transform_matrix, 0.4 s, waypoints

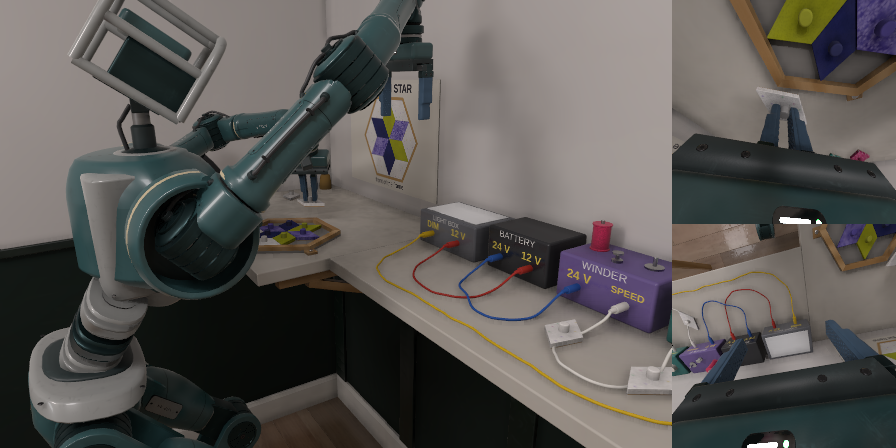R 488 -110 298, 0 0 -100, 0 100 0, 110. L 444 228 72, 17 22 -96, -79 61 0, 13. Base. Camera -94 -894 373, 46 84 -29, 87 -49 -3
right matrix: -1.000 0.000 0.000 0.488 0.000 1.000 0.000 -0.110 0.000 0.000 -1.000 0.298; gripper: 0.110
left matrix: -0.588 -0.791 0.170 0.444 -0.759 0.612 0.223 0.228 -0.280 0.002 -0.960 0.072; gripper: 0.013
base: 0.000 0.000 0.000

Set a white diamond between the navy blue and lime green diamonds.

left matrix: -0.521 -0.841 0.147 0.412 -0.808 0.541 0.232 0.193 -0.275 0.002 -0.961 0.049; gripper: 0.009
